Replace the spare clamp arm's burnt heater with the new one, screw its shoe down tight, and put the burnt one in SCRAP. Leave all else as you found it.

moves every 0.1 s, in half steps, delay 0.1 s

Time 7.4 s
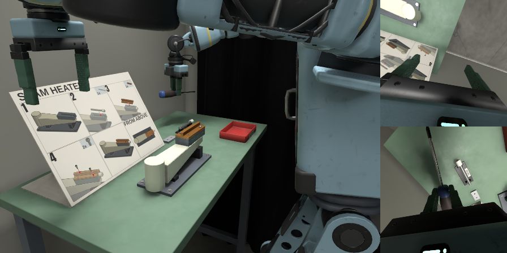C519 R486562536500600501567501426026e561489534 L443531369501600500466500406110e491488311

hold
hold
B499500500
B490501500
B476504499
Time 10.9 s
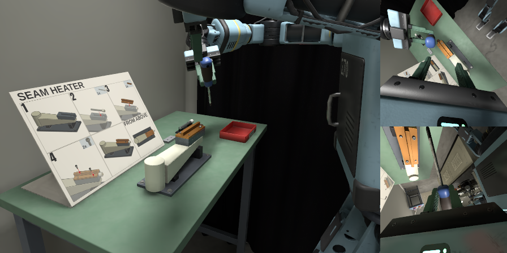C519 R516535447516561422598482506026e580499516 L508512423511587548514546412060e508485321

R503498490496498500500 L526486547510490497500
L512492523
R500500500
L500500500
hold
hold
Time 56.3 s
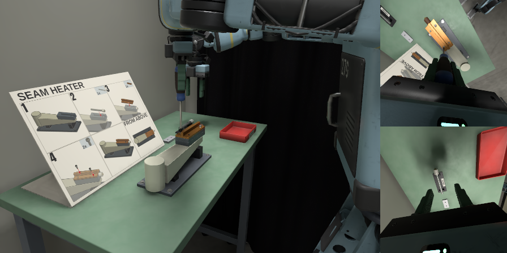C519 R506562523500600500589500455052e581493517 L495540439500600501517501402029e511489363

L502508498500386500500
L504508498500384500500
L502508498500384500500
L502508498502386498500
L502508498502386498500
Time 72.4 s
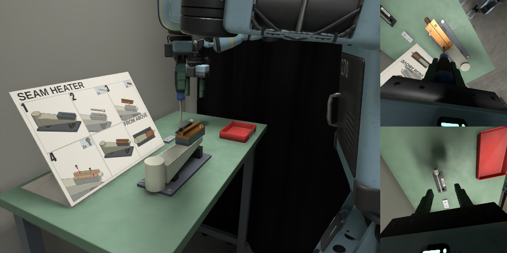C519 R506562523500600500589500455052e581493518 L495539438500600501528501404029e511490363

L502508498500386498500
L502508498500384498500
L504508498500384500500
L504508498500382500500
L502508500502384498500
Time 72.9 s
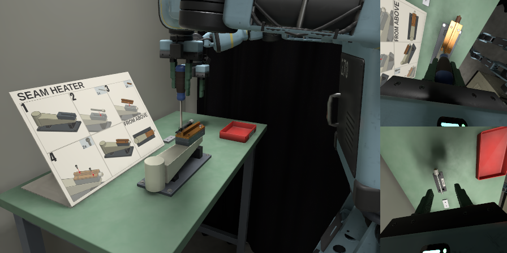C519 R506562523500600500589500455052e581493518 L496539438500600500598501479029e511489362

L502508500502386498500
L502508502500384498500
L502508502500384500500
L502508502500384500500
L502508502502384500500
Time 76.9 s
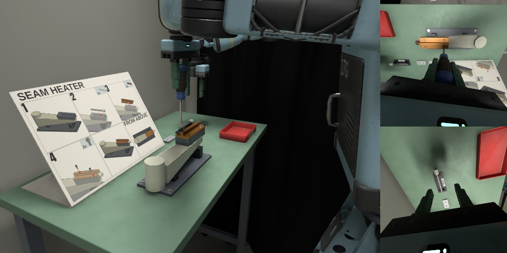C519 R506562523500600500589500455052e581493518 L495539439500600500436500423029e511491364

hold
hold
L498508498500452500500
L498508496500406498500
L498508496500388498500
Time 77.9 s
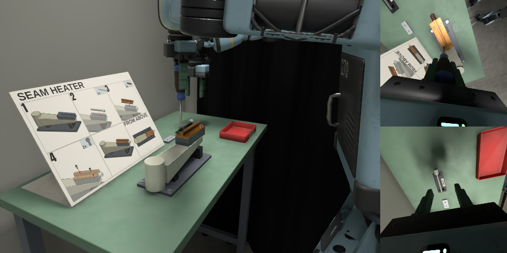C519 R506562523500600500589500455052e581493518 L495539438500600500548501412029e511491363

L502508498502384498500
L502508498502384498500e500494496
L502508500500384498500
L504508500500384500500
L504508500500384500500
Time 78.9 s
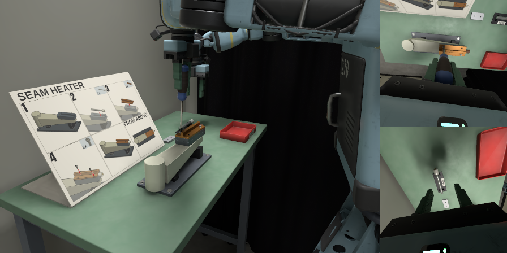C519 R506562523500600500589500455052e581493517 L497539438500600500548500588029e511488363

L498508502502384498500
L498508502502384500500
L498508502500384500500
L498508504500390500500
L498500502500432500500
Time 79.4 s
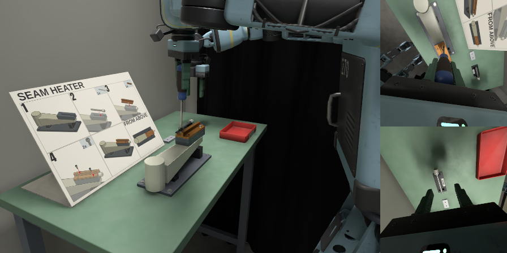C519 R506562523500600500589500455052e581493517 L497539439500600501446499584029e511488363

L498492500500482500500
L500490498500542500500
L502490498498588502500
L502496498498606502500
L502500498498612500500
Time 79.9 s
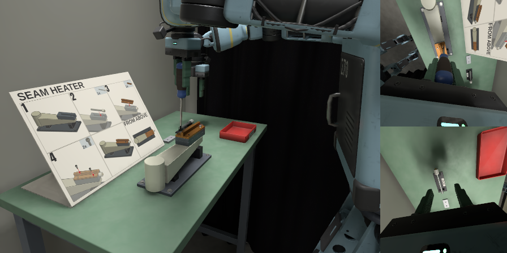C519 R506562523500600500589500455052e581493517 L497537439500600500449500586029e512487363

L500502496498612500500
L498500496500610500500
L498500498500612500500
L500500498498612500500
L498502498498612500500
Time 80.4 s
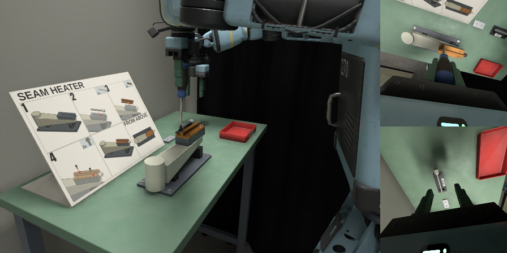C519 R506562523500600500589500455052e581493517 L497537438500600501550500587029e511488362

L498502498500612500500
L498500498500610500500
L496498500500612502500
L496500500498614502500
L498502500498612500500
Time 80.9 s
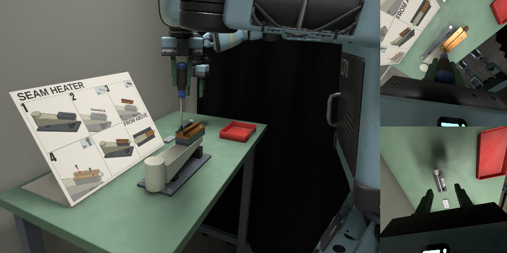C519 R506562523500600500589500455052e581493517 L496537438500600501600500500029e511489362

L498500502498612500500
L496500502498612500500
L498500502498612502500
L500500504500612500500
L500500504500612500500
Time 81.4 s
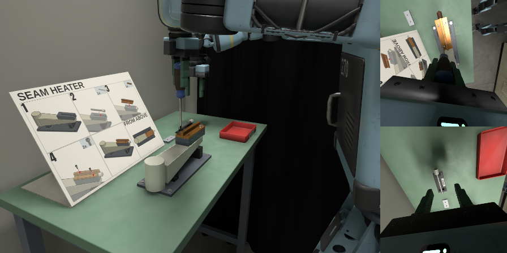C519 R506562523500600500589500455052e581493517 L495537438500600500549500413029e511489363

L500500502498614500500
L500500502498612502500
L502500504498604500500
L502502502500572500500
L500506500500538500500
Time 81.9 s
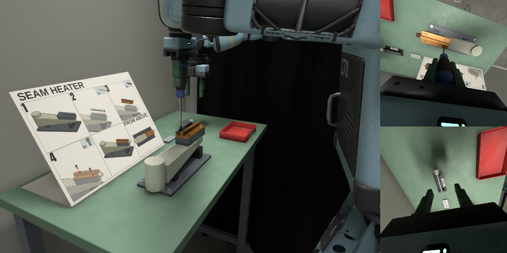C519 R506562523500600500589500455052e581493517 L495537439500600500451500413029e512490364

L498510500500514500500
L500514500
L500510500
hold
hold
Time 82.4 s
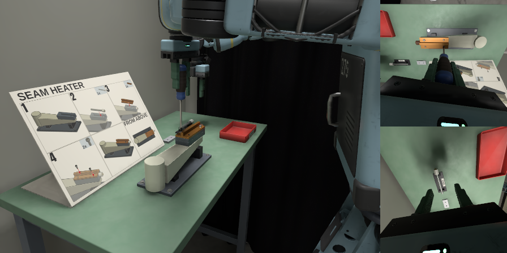C519 R506562523500600500589500455052e581493517 L495539439500600501436500423029e511491364

hold
L498508498500452500500
L498508496500404500500
L498508496500386500500
L498508496500386498500
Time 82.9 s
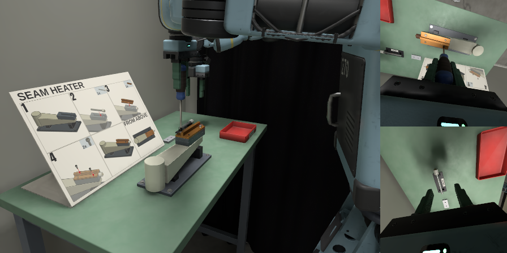C519 R506562523500600500589500455052e581493517 L495539439500600501466500406029e511491364

L500508496500384498500
L500508496500384500500
L502508496500384500500
L502508496502382500500
L502508498500386500500
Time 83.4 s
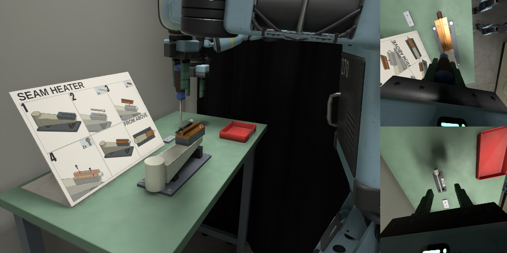C519 R506562523500600500589500455052e581493517 L495539438500600500566500425029e511491363

L502508498500386498500
L502508500500384498500
L504508500502384500500
L504508500502382500500
L502508500502382498500
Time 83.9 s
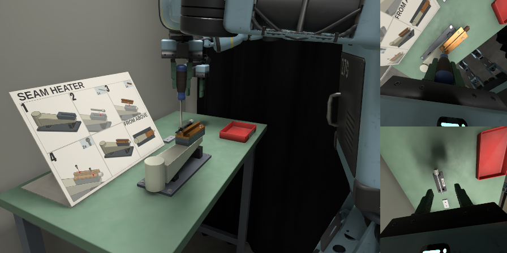C519 R506562523500600500589500455052e581493517 L496539438500600500598500521029e511490362

L502508502500384498500e500494502
L502508502500384498500
L502508504500384500500
L500508502500384500500
L500508502502386498500
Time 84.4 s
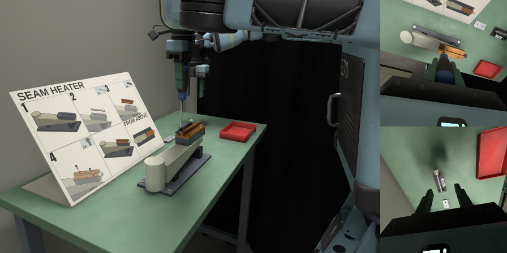C519 R506562523500600500589500455052e581493518 L497539439500600500527500596029e511489363

L498508502502384498500
L498508504500382500500
R498500496500500500488 L498506504500392500500
R500498480 L498496502500434500500
R498496456 L498484500500474500500
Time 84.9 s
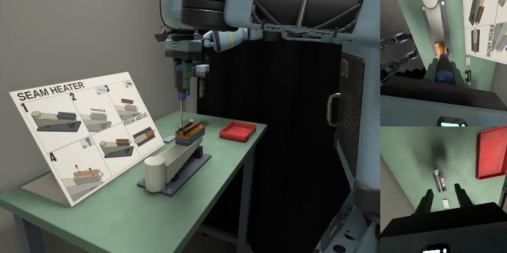C519 R506562523500600500589500455052e581493518 L497539439500600500437500578029e511488364

R497492427 L500466498
R497488403 L499456490
R500488394 L494464459
R498490389 L487474424
R496490385 L483480400
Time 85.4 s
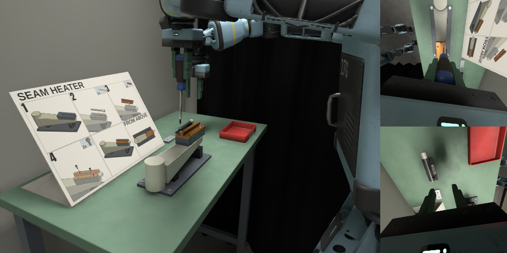C519 R505560503500600500589500455040e579490516 L496531436499600500423500564029e511484360

R496488385e469482465 L482484392
R499488383e464482459 L482486388
R498488387e464486455 L482486390
R498492387e462490450 L481488396
R496488389 L482486408
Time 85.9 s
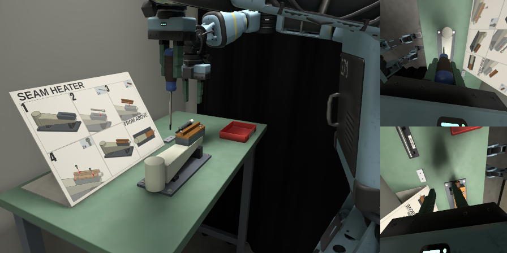C519 R504556471500600500589500455040e571486506 L491526407500600500423499564029e507483332

R498490395 L488492429
R496492407 L492494451
R498506438 L496496478
R501518472
R501516492 L500500502
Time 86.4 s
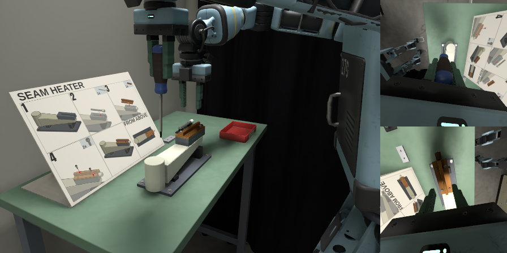C519 R502554447500600500589500455040e562484493 L487524390500600500423500563029e509483318

hold
R500500500500498500500
hold
hold
R500502500
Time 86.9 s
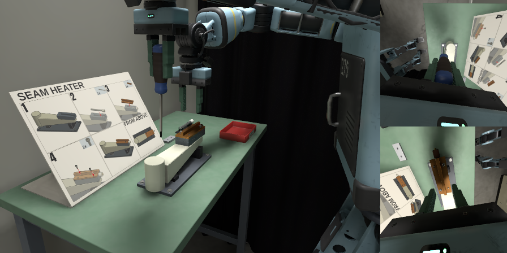C519 R503556445500600500590500456040e561485492 L487524390500600500423500564029e509483318

hold
hold
R501522506500502500494
R503544510
R503558514500502500500
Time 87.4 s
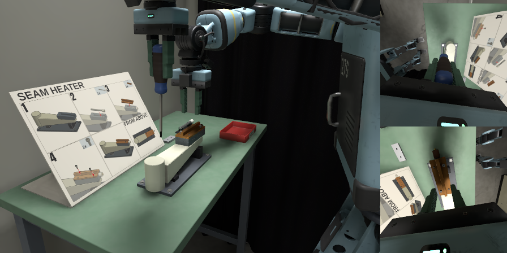C519 R503560445500600500589500455034e561486492 L487524390500600500423500564029e509483318

R501556512
R501550508
R502540502
R500522500
hold
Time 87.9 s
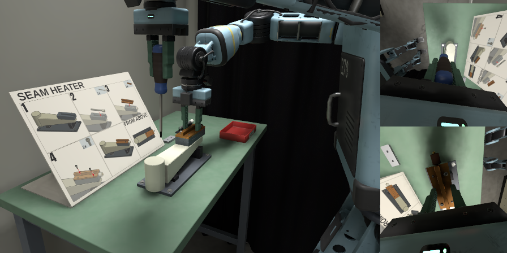C519 R503573447500600500589500455034e561494493 L487524390500600500423500564029e509483318

hold
R500502500500502500466
hold
hold
L500500500
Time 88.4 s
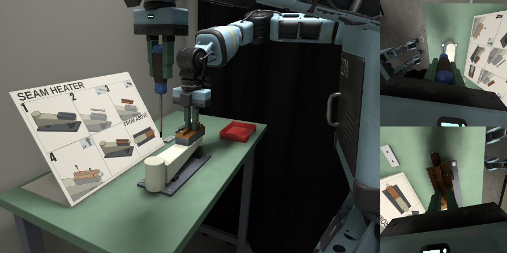C519 R503573447500600500589500454009e561494493 L487524390500600500423500564029e509483318

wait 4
R502500500
R502496500
R500492500
R500486498
R500482498
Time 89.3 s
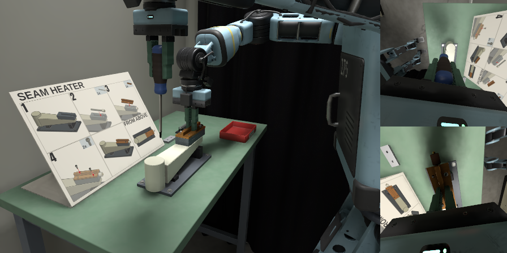C519 R503573447500600500589500454008e561494493 L487524390500600500423500564029e509483318

R500484500
R500490500
hold
hold
R502496500
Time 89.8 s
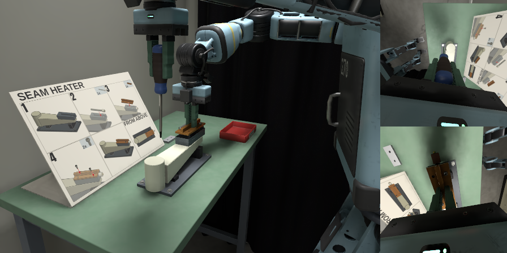C519 R503570447500600500589500454008e561493493 L487524390500600500423500564029e509483318

hold
hold
R500480504
R503466516
R512472549e523478538
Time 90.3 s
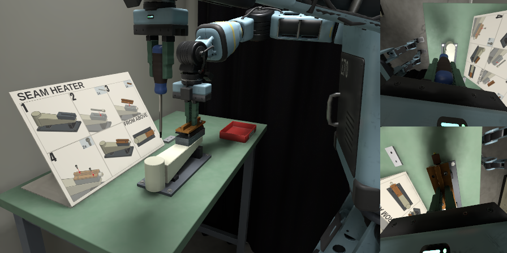C519 R503567448500600500589500454008e561492494 L487524390500600500423500564029e509483318

R520492584e537486558
R524500609e548494569
R524496613e556496567
R526502611e555500561
R526508607e551504553
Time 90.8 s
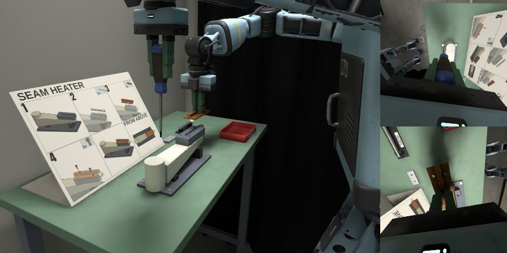C519 R509565473500600500589500454008e572489508 L487524391500600500423500564029e509483317

R522528592e540516542
R516550570e528526527
R514582549e511542513
R507594533e502548502
R506592523e494548495
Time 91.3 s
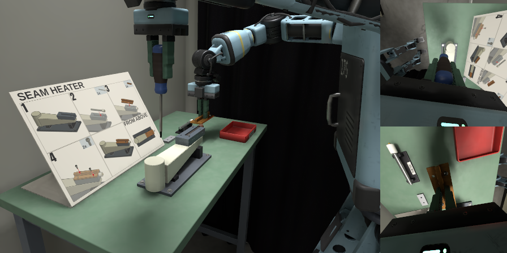C519 R514579493500600500589500454008e581494518 L487524390500600500423500564029e509483317

R503574514
R503552508
R502534504
R500524500
R500520498
